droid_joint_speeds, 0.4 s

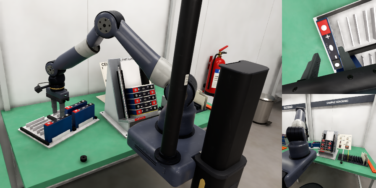R joints -35 61 64 1 55 -74, 518 325 147, -1 1 -100, 95 32 -1, 44. Torso joints 589. Base. Camera -484 636 704, 71 -58 -40, -60 -80 8

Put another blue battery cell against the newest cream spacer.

[-0.03, 0.04, -0.06, -0.06, 0.02, 0.00, 0.60, 0.000, 0.000, 0.000, 0.000]
